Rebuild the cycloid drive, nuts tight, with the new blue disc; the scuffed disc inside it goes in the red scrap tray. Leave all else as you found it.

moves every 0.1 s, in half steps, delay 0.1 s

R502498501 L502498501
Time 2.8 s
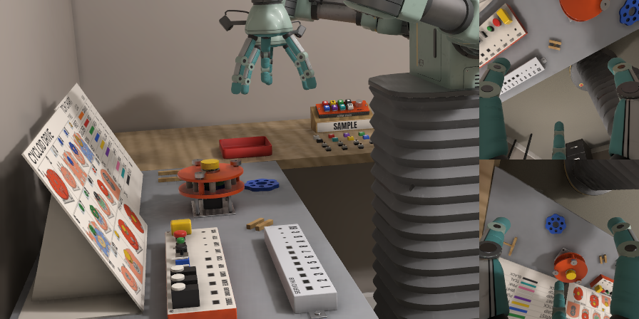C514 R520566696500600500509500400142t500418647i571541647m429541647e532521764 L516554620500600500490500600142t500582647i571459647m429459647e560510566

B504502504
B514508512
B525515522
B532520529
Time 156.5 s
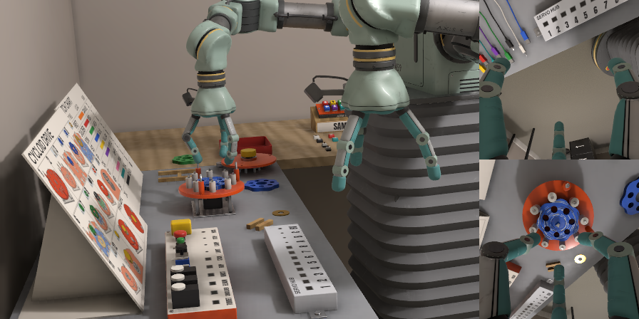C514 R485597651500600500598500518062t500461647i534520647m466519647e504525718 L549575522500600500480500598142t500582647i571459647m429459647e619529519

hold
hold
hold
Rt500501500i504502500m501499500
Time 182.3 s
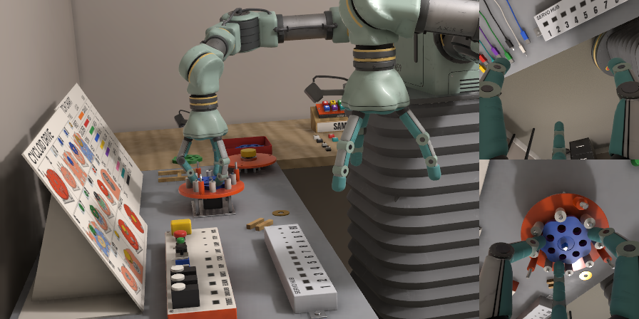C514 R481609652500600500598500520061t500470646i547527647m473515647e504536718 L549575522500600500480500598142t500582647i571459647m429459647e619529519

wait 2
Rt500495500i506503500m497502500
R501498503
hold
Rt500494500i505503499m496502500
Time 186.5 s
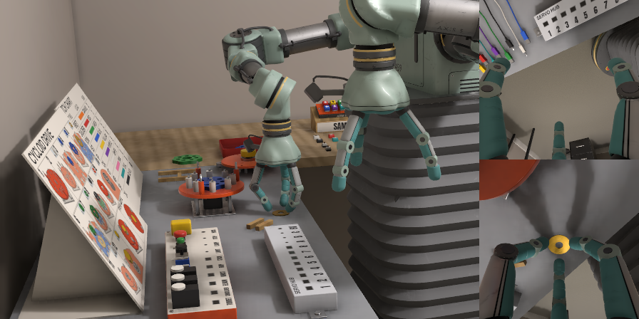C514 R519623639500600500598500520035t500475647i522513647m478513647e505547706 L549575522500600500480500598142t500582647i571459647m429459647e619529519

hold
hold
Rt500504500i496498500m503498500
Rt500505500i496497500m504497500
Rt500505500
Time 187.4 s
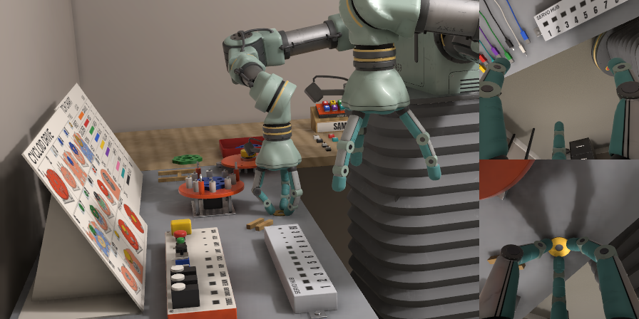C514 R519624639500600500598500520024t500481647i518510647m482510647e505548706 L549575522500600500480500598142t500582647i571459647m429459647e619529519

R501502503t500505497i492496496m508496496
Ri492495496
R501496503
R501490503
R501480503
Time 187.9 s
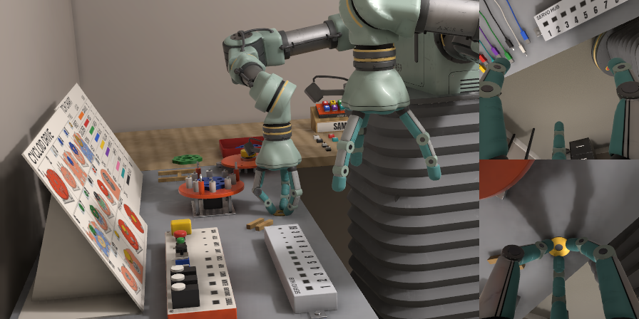C514 R519624639500600500598500520022t500482646i517510647m483509647e505548706 L549575522500600500480500598142t500582647i571459647m429459647e618529519

R501472503
hold
hold
hold
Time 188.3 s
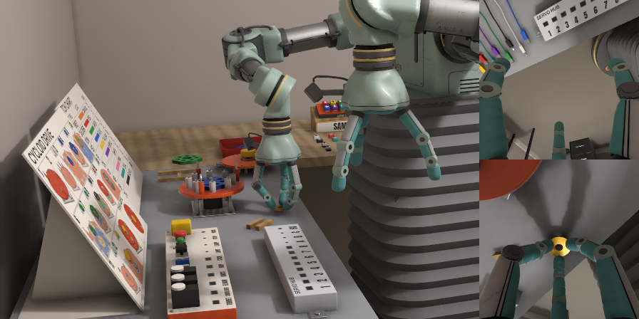C514 R519621639500600500598500520022t500482646i517509647m483510647e505546706 L549575522500600500480500598142t500582647i571459647m429459647e619529519

hold
R502496501
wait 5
R501456503
R501414503
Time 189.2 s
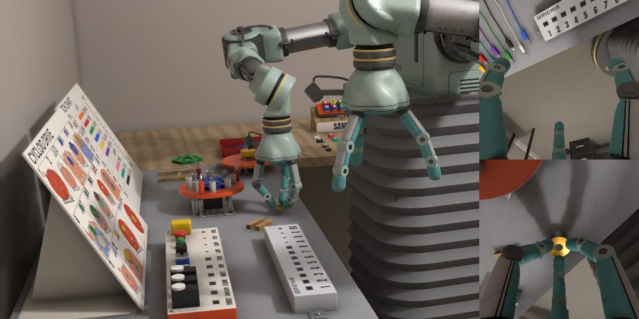C514 R519620639500600500598500520022t500482646i518509647m484509646e505546706 L549575522500600500480500598142t500582647i571459647m429459647e619529519

R493378505
R483372511500498500500
R454390524
R423418537
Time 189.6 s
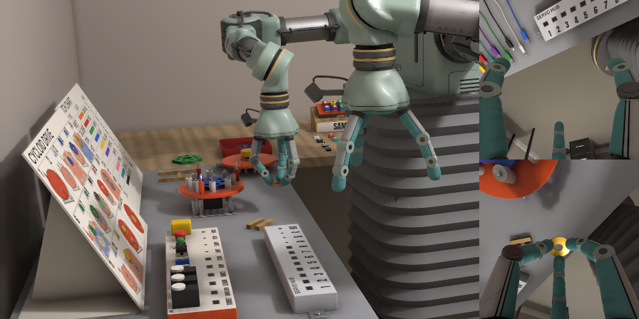C514 R517605639500600500598500520022t500482646i518509647m483510646e504535708 L549575522500600500480500598142t500582647i571459647m429459647e619529519

R395450547500498500500
R381476554
R377492556500496500500
R380504555
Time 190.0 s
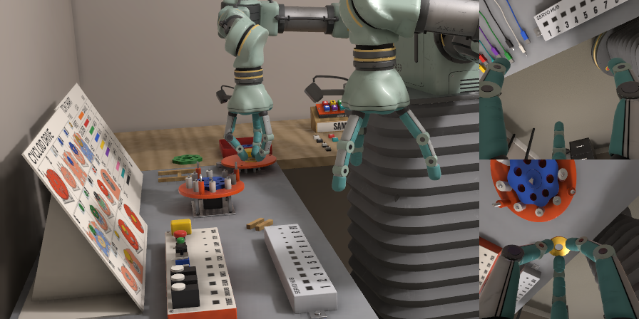C514 R503595645500600500598500521022t500482646i518509647m484510646e504527715 L549575522500600500480500598142t500582647i571459647m429459647e619529519

R398520547
R420536538
R452544523
R478540513
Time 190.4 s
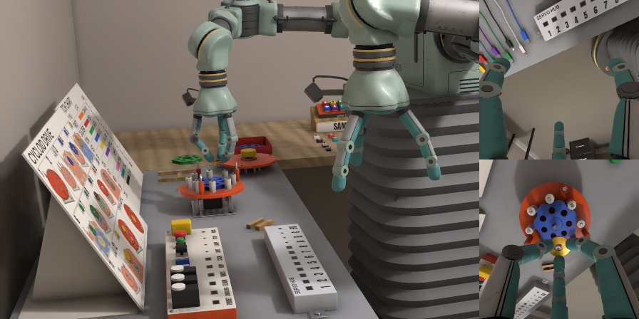C514 R486598653501600500597499522022t500482646i518509647m484510646e504528720 L549575522500600500480500598142t500582647i571459647m429459647e619529519

R494528508
hold
hold
hold
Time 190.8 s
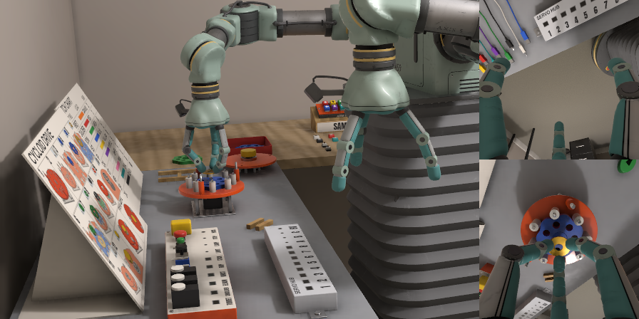C514 R482603654500600500597500522022t500482646i518509647m484510646e504532721 L549575522500600500480500598142t500582647i571459647m429459647e619529519

hold
R502504501
R502512501
R502516501
R504514502
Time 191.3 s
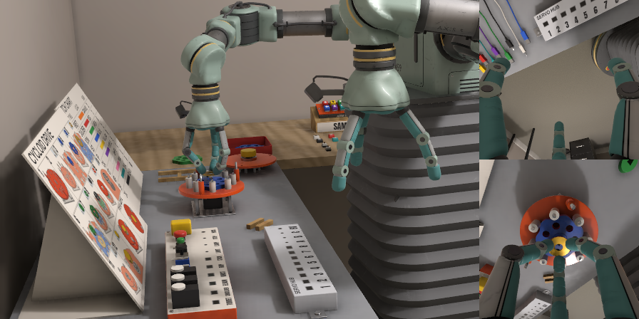C514 R482604654500600500597500522022t500482646i518509647m484510646e504532721 L549575522500600500480500598142t500582647i571459647m429459647e619529519

hold
hold
R501500503
hold
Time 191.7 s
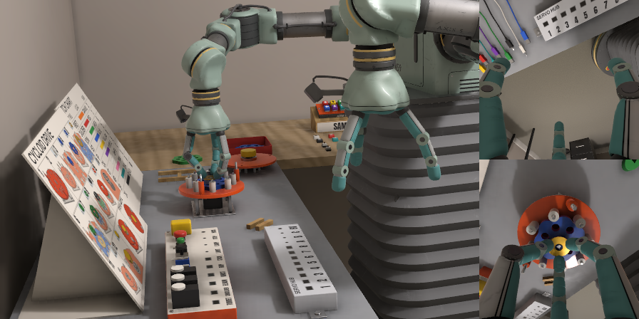C514 R483606654500600500597500522022t500482646i518509647m484510646e504534720 L549575522500600500480500598142t500582647i571459647m429459647e619529519

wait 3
R504506502
R504512502
R504512502
hold
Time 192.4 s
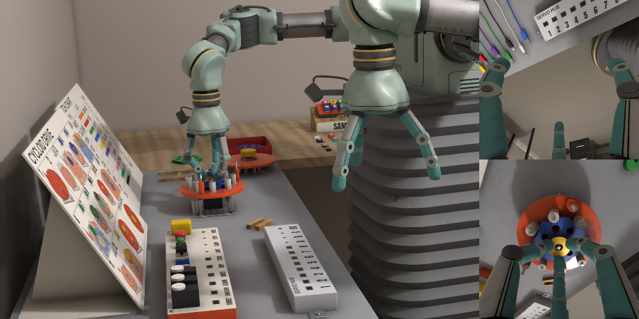C514 R483607654500600500597500522022t500482646i518509647m484510646e504534720 L549575522500600500480500598142t500582647i571459647m429459647e619529519

hold
hold
R501498503t500504498i492497496m506496497
R501496503t500500499i497499498m502499498
Rt500494500i503502499m496502500
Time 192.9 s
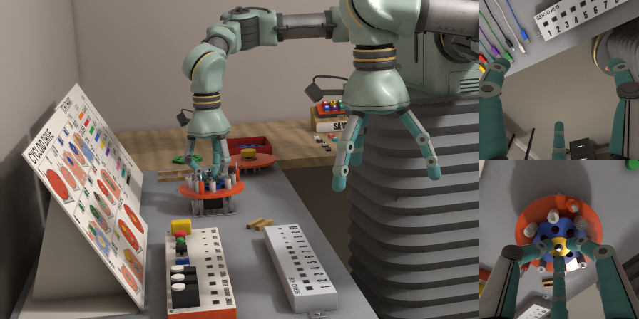C514 R483608654500600500597500522022t500482646i518509647m483509646e504535720 L549575522500600500480500598142t500582647i571459647m429459647e619529519

R501492503t500493500i505503500m495504500
R501478503t500493501i505504501m494504501
R502462505m497502501
R502442526t500499500i501501500m499501500
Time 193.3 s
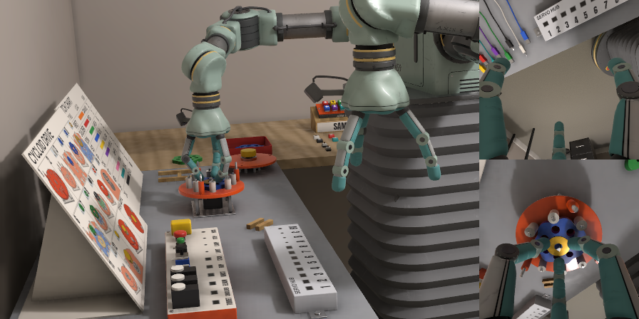C514 R482607654500600500597500522032t500476646i521511646m479512646e504534720 L549575522500600500480500598142t500582647i571459647m429459647e619529519

R503430551
R503438587
R505460613
R505480631
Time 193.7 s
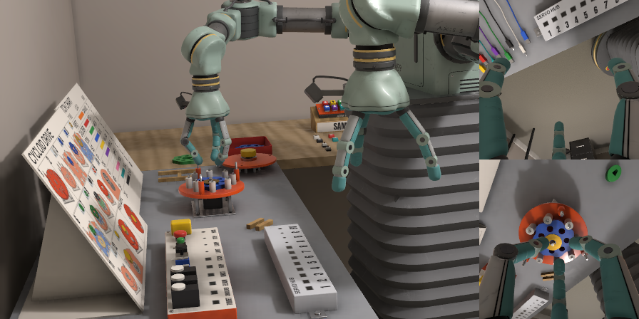C514 R482598660500600500597500522035t500475646i522513646m478513646e504528727 L549575522500600500480500598142t500582647i571459647m429459647e619529519

R504494637
R504508637
R506524629
R505556604
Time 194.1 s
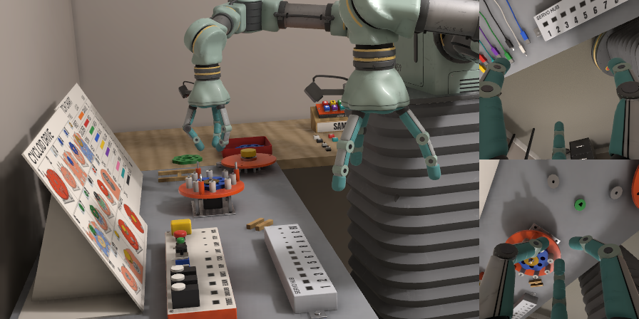C514 R483596681500600500597500522035t500475646i522513646m478513646e509526746 L549575522500600500480500598142t500582647i571459647m429459647e619529519

R505586574
R503600542
R503594521
R502564510
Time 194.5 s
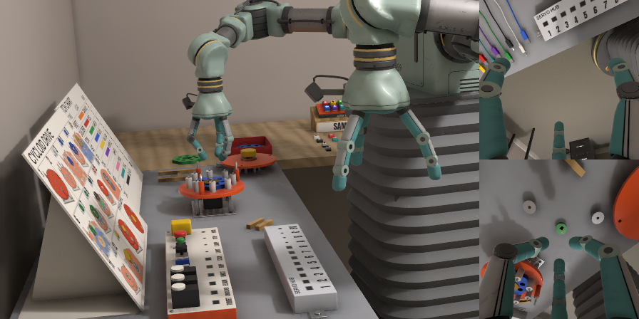C514 R483608695500600500597500522035t500475646i522513646m478513646e513533757 L549575522500600500480500598142t500582647i571459647m429459647e619529519

R503534504
hold
R502502501
hold
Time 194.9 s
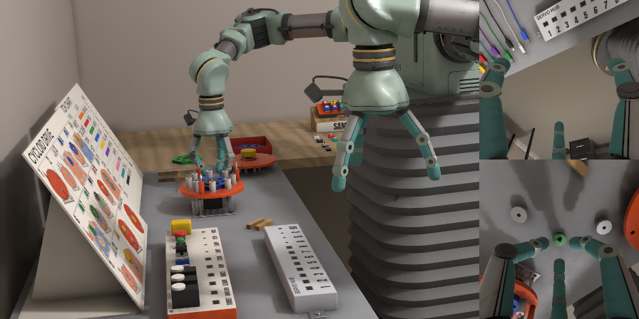C514 R483616696500600500597500522035t500475646i522513646m478513646e513538757 L549575522500600500480500598142t500582647i571459647m429459647e619529519

hold
R501512503
R501526503
R503538504
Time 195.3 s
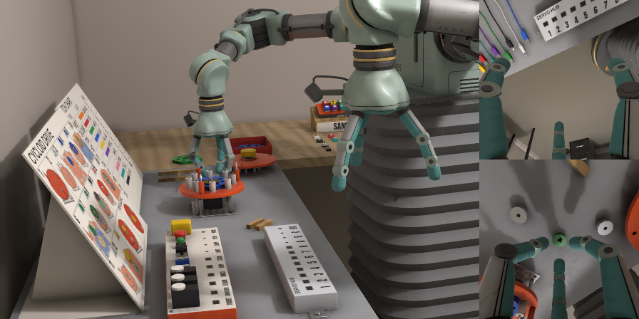C514 R483617696500600500597500522035t500475646i522513646m478513646e513538757 L549575522500600500480500598142t500582647i571459647m429459647e619529519

R501540503
R501530503
R501516503
hold
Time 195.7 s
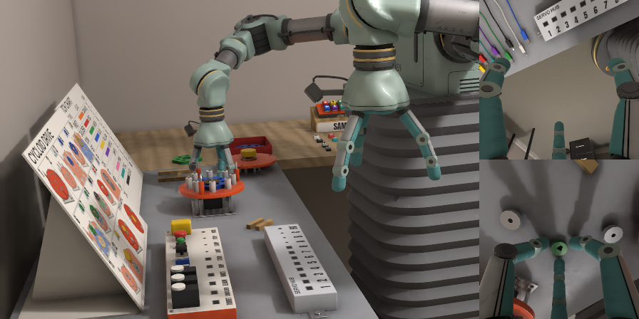C514 R483623696500600500597500522035t500475646i522513646m478513646e513542756 L549575522500600500480500598142t500582647i571459647m429459647e619529519

hold
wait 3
Rt500508500i493496500m507496500
Rt500511500i490494500m510494500
R502498501t500511500
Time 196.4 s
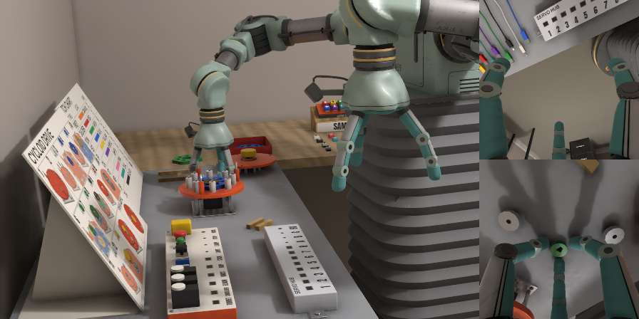C514 R483624696500600500597500522032t500476646i521512647m479512647e513542756 L549575522500600500480500598142t500582647i571459647m429459647e619529519

Rt500502499i496498498m504497498
Rt500503497i493496495m506496495
hold
R501496503i494497497m506497497
